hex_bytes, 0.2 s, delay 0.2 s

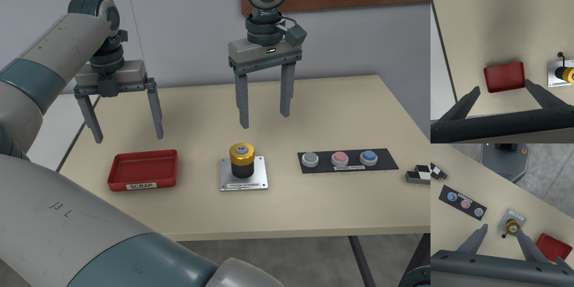R 72 399 589, 1 100 0, -94 1 -33, 82. L -230 436 605, 0 100 0, 100 0 1, 128. Camera 563, -5 62 78, 100 8 0

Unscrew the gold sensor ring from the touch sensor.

81D8788FD80B7F1D5C5BD800800800800800800000
